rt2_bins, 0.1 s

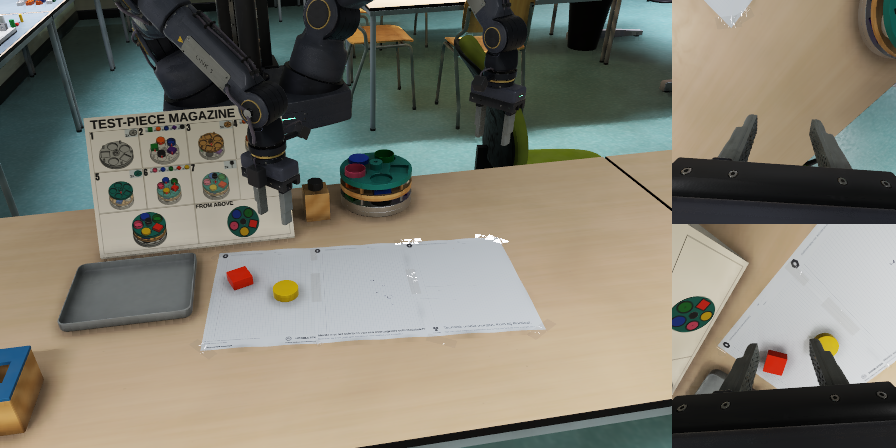R 519 -25 131, 0 0 -100, 79 61 0, 55. L 395 491 177, 0 0 -100, -86 -51 0, 58. Base. Camera 1516 -111 722, -83 17 -53, 22 97 -3

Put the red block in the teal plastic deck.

0 132 116 123 128 128 114 128 128 128 128 128 128 128 121 128 128 128
